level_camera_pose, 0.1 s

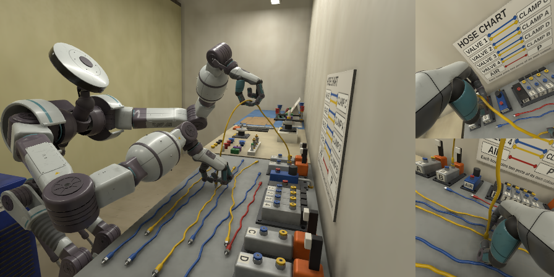R 42 415 989, 7 97 25, 94 2 -34, 13, tips 24 35 133, 26 82 135, 9 54 93. L 182 102 1061, 13 99 -3, -96 14 23, 0, tips 23 -50 134, 28 -64 136, 9 -56 79. Base. Camera 433, 0 22 98, 100 -1 0
R510604497507597525594502466013t500500500i500500500m500500500 L545526515513599497404514523000t500500500i500500500m500500500 B500500500

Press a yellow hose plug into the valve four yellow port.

R511603497507597525594502466007t500505500i500496500 L545525515513599497404514523001t501493496i501507496
